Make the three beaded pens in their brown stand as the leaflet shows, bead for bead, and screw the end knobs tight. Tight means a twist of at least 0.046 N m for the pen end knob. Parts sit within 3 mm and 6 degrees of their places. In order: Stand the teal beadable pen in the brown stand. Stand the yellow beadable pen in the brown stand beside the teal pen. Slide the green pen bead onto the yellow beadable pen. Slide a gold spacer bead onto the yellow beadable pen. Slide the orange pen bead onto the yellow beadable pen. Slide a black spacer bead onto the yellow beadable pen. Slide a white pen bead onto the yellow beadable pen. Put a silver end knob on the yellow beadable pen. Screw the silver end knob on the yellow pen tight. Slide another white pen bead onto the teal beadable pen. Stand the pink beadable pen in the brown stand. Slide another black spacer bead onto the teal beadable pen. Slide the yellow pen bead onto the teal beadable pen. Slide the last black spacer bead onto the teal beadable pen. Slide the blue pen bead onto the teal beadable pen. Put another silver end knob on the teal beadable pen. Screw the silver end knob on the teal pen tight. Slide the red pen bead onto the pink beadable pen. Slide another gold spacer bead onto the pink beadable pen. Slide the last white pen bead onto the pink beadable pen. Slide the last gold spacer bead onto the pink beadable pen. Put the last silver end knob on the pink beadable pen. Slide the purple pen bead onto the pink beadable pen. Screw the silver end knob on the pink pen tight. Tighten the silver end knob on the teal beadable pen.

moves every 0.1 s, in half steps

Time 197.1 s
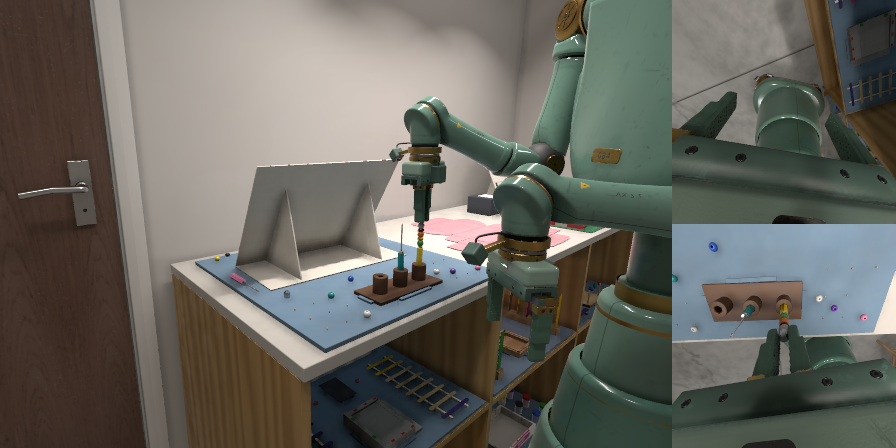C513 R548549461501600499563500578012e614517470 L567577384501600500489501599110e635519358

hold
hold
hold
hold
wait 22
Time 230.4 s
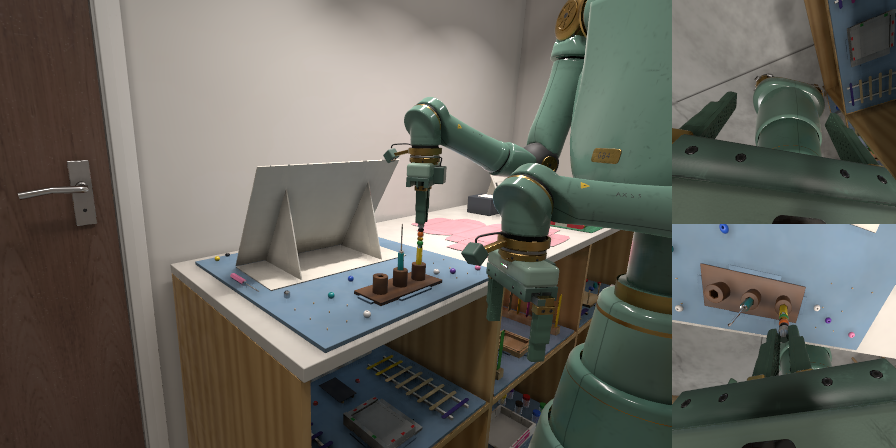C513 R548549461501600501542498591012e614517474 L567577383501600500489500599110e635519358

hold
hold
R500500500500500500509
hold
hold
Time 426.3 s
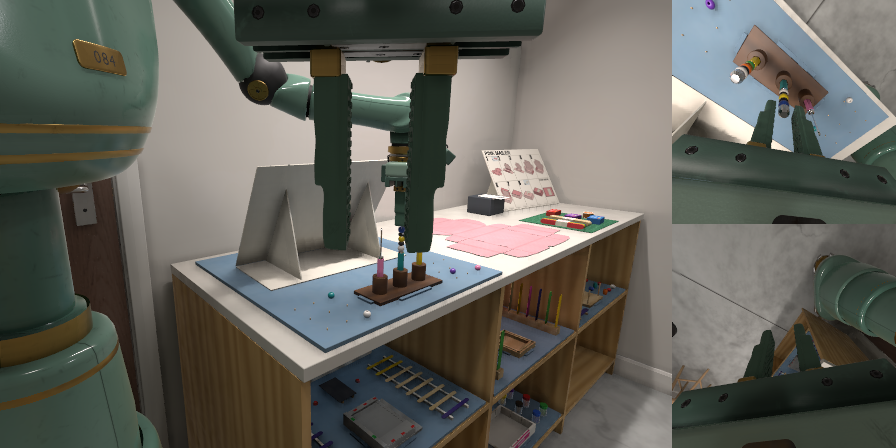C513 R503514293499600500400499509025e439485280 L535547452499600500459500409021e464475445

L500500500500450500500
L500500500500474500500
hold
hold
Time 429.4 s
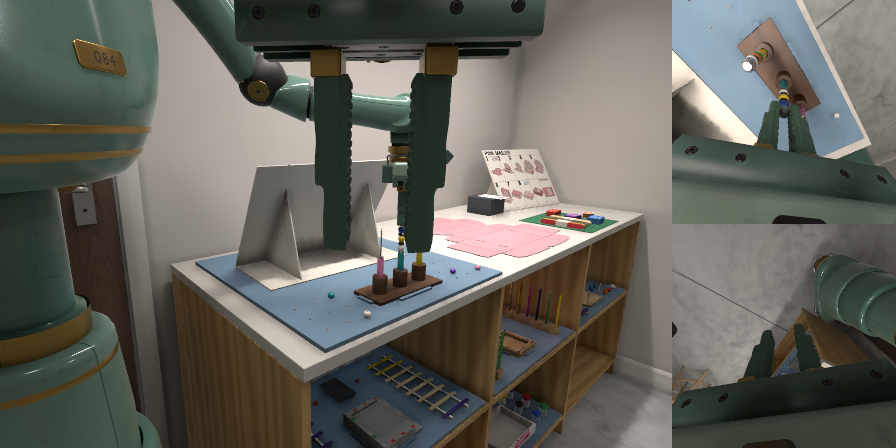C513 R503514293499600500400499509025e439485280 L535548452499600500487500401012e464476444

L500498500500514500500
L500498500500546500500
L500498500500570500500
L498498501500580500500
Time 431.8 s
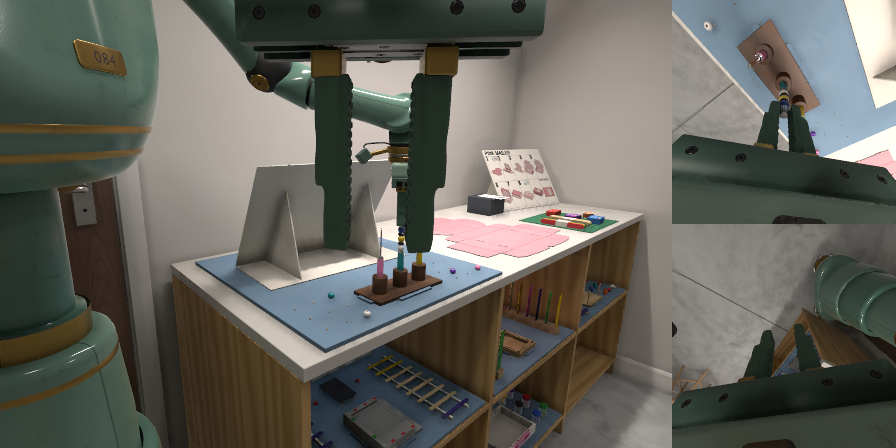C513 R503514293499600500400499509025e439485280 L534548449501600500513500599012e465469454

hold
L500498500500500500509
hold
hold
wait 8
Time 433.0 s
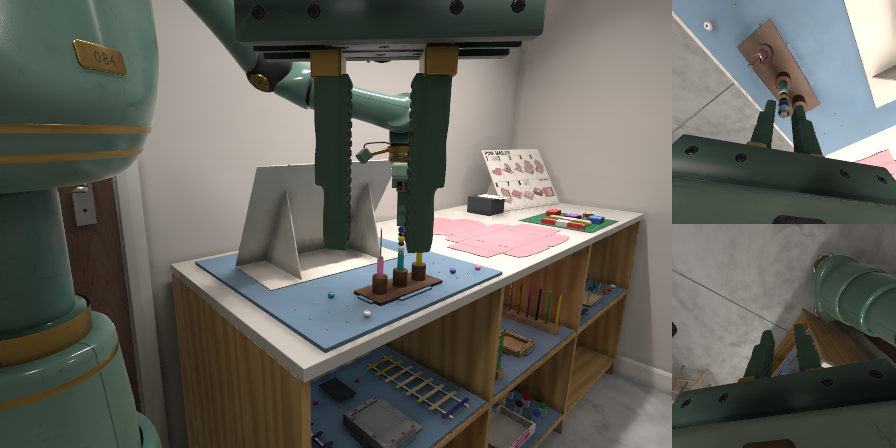C513 R503514293499600500400499509025e439485280 L534547449501600500513500599021e466468454

L497500499500488500500
L498500501500464500500
L500500500500446500500
L500498500500440500500
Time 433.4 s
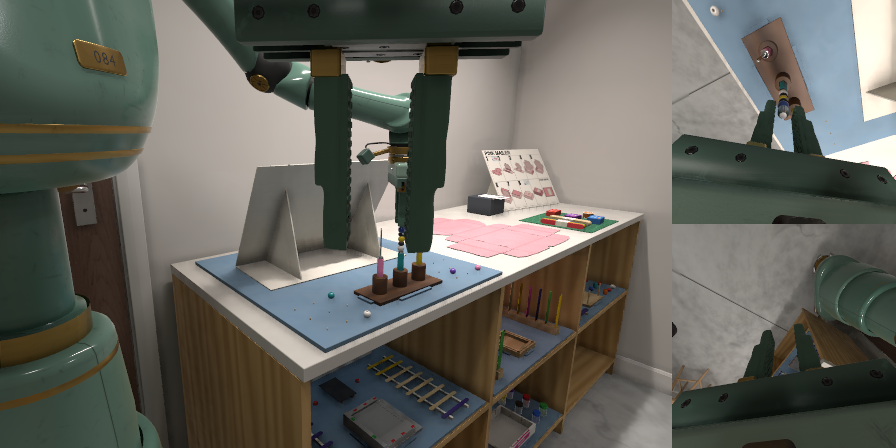C513 R503514293499600500400499509025e439485280 L534548449501600500490500599021e466469454

L500498500500438500500
L498500501500438500500
L498500501500436500500
L500500500502436499500
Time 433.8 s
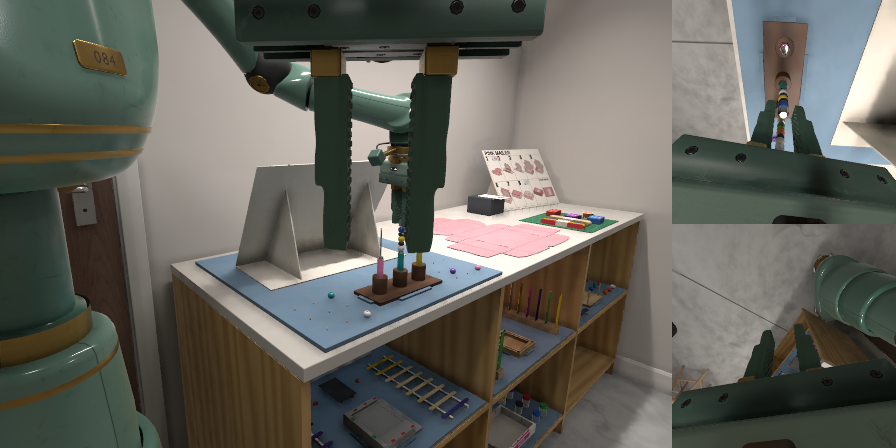C513 R503514293499600500400499509025e439485280 L535547449501600500446500584021e465470453

L500500500502440499500
L499500498500438500500
L497498499500438500500
L498498501500438500500
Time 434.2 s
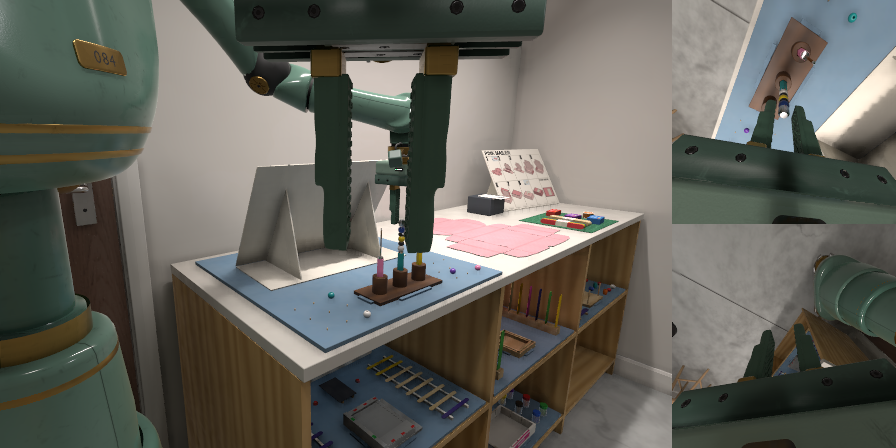C513 R503514293499600500400499509025e439485280 L535548449501600501414500551021e465471452

L500500500500438500500
L500500500500438500500
L500498500500438500500
L497498499500438500500
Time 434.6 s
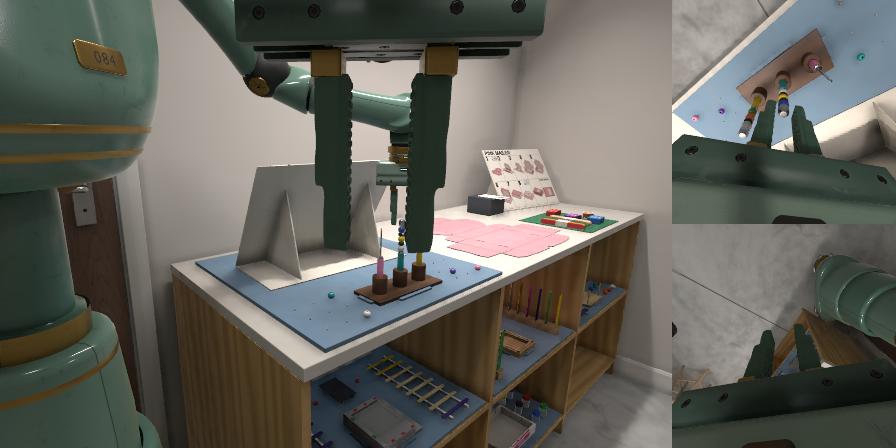C513 R503514293499600500400499509025e439485280 L536548450500600501400500508021e465471451

L497500499500438500500
L500500500500438500500
L500498500500438500500
L500498500500438500500
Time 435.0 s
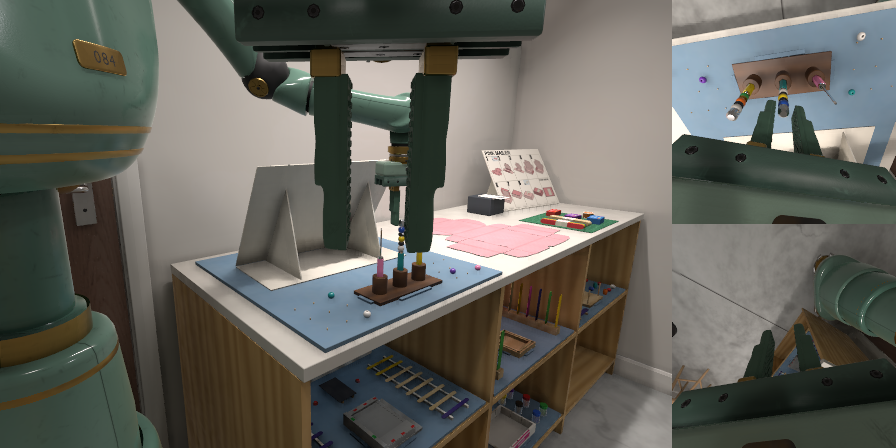C513 R503514293499600500400499509025e439485280 L535547451499600501408500461021e465472450

L500500500500438500500
L500500500500438500500
L499500498500438500500
L498498501500438500500
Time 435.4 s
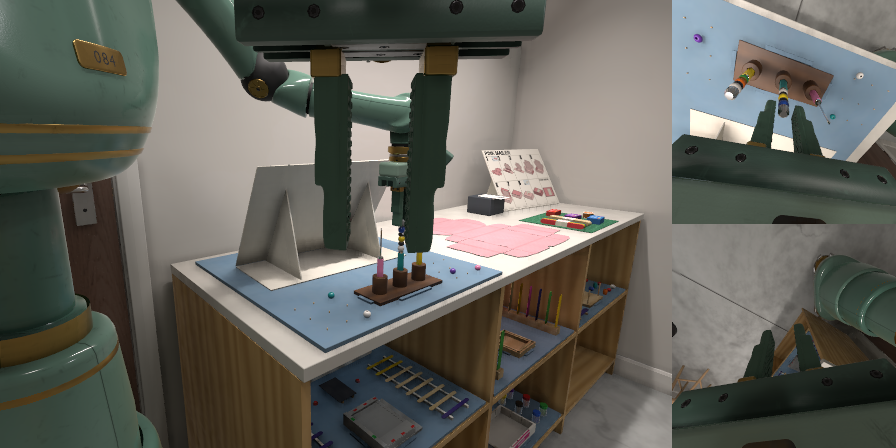C513 R503514293499600500400499509025e439485280 L535548451499600501435500424021e465473448

L498498501500438500500
L500500500500438500500
L499500498500440500500
L499498498500450500500
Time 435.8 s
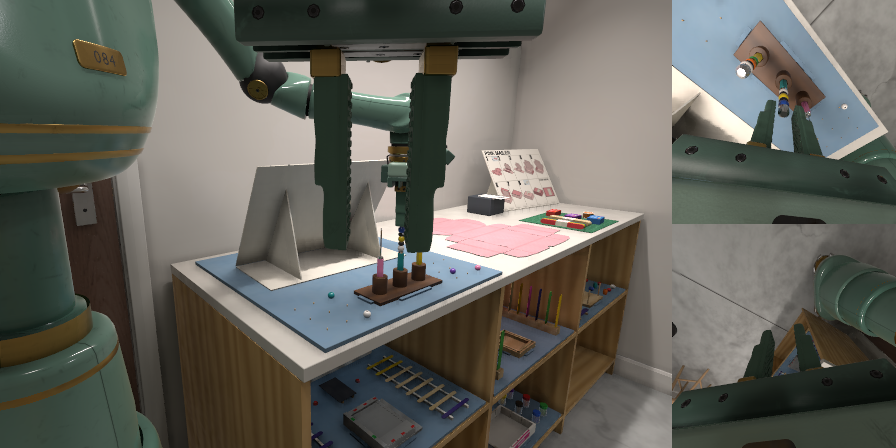C513 R503514293499600500400499509025e439485280 L535548451499600500476500403021e464475447

L500500500500474500500
hold
hold
L498498501
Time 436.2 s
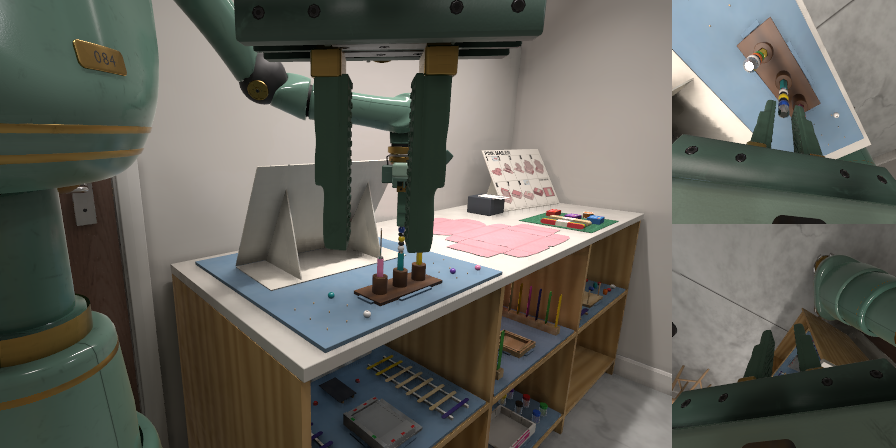C513 R503514293499600500400499509025e439485280 L535548451499600500487500401021e464475446

hold
hold
hold
L500500500500500500497
L500500500500500500497
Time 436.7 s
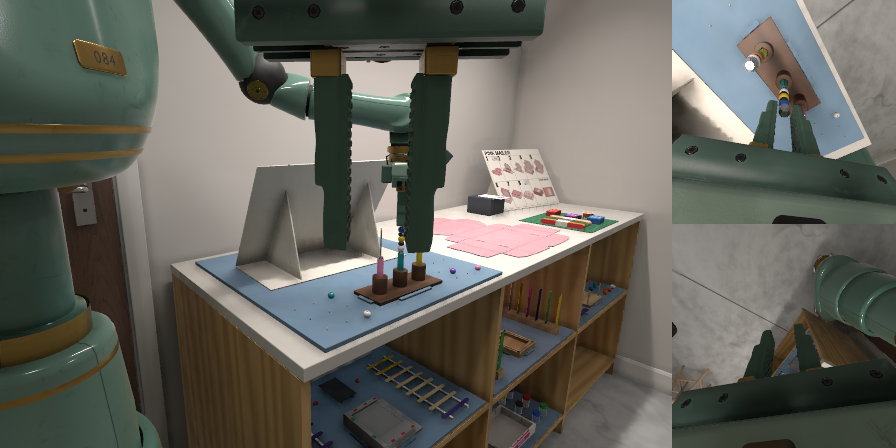C513 R503514293499600500400499509025e439485280 L534548452499600500487500401018e464475446

L500498500500500500497
hold
L500498500500500500497
hold
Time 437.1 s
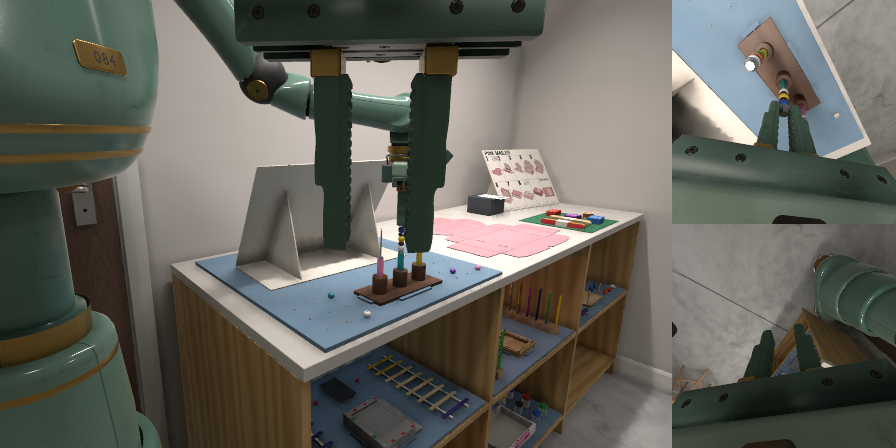C513 R503514293499600500400499509025e439485280 L535547452499600500487500401013e464475446

L497500499500500500497
hold
hold
L500500500
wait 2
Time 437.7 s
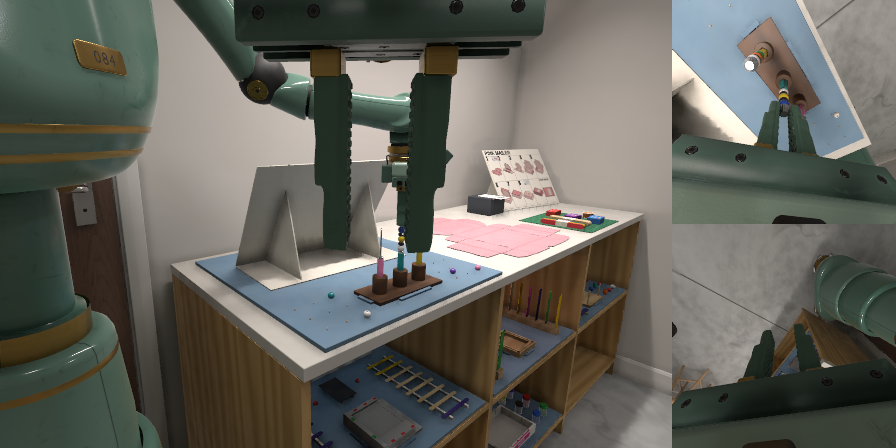C513 R503514293499600500400499509025e439485280 L534547452499600500487500401012e464475446

hold
hold
hold
L500500500500500500497
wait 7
L498500501500516500500
L498500501500546500500
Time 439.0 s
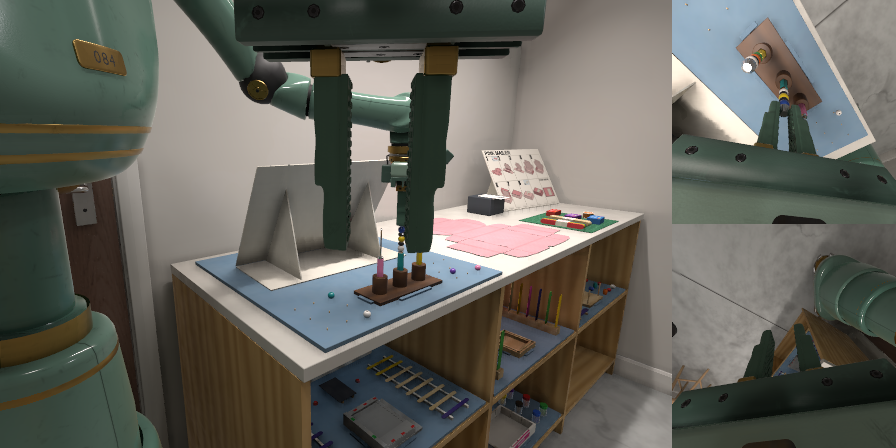C513 R503514293499600500400499509025e439485280 L535547452499600500478500402012e464475447

L500500500500570500500
L500500500500580500500
L498500501500580500500
L498500501500580500500
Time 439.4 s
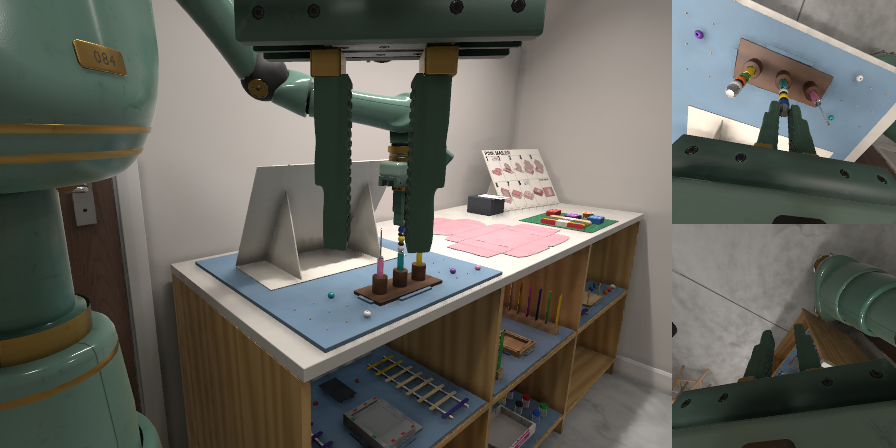C513 R503514293499600500400499509025e439485280 L535547451499600501428500431012e465473449

L500500500500578500500
L500500500500580500500
L500500500500580500500
L500500500500580500500
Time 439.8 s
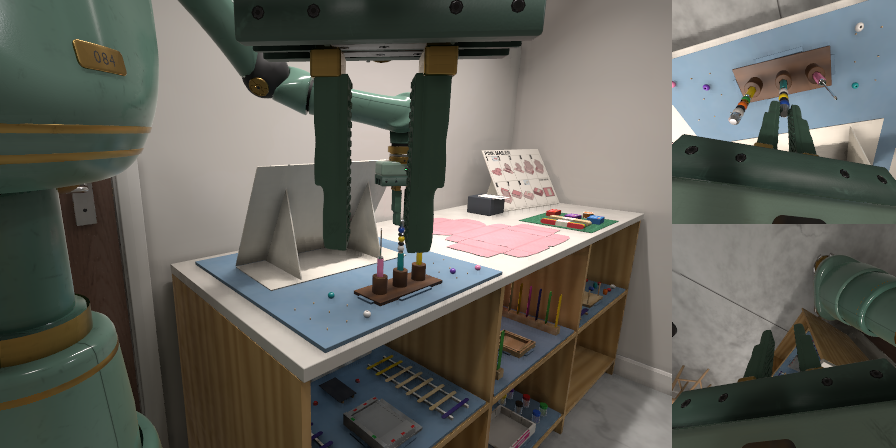C513 R503514293499600500400499509025e439485280 L536547450500600501401500484012e465472450

L500500500500578500500
L500500500500580500500
L498500501500580500500
L498500501500580500500
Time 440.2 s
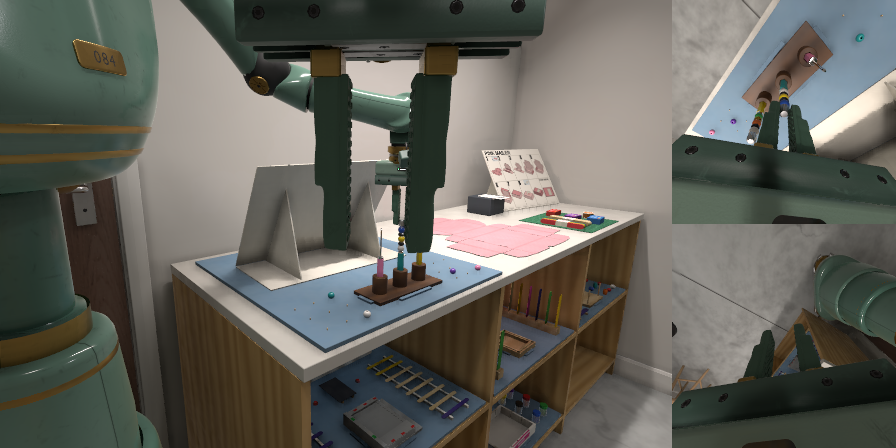C513 R503514293499600500400499509025e439485280 L536547450501600501409500542012e465470452

L500500500501580502500
L499500498501580502500
L499500498500578500500
L498500501498580501500
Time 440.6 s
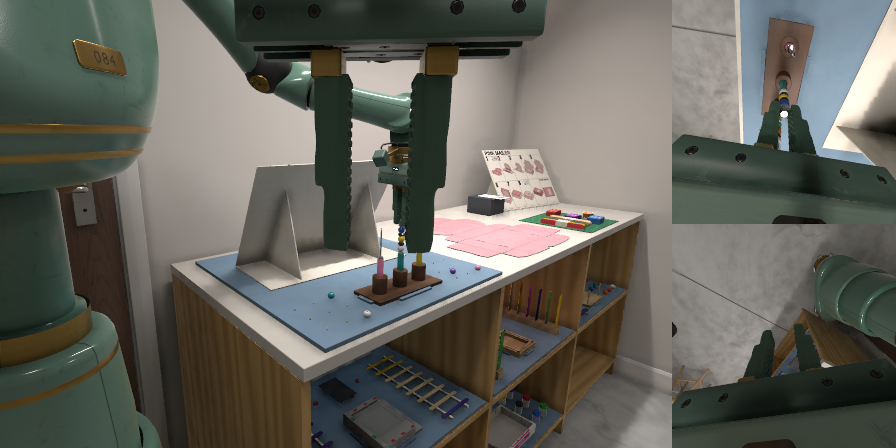C513 R503514293499600500400499509025e439485280 L535548449501600501442499581012e466469453

L498498501498582501500
L500498500500580500500
L500498500500580500500
L500498500500566500500
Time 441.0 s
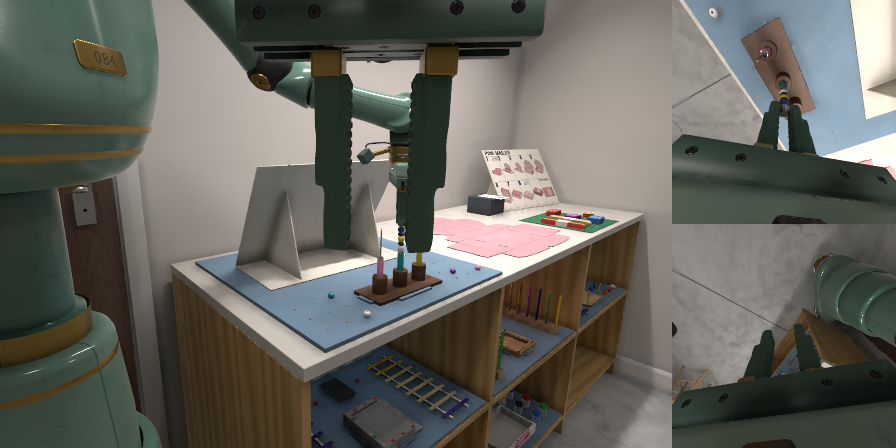C513 R503514293499600500400499509025e439485280 L534547449501600500505500600012e466468454

L500498500500534500500
hold
hold
L500498500500500500509
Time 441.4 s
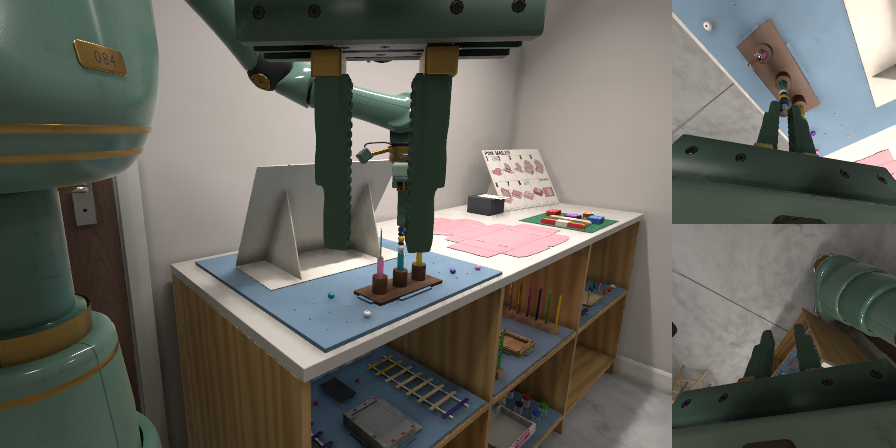C513 R503514293499600500400499509025e439485280 L534547449501600500513500599012e466468454

hold
hold
hold
L498500501
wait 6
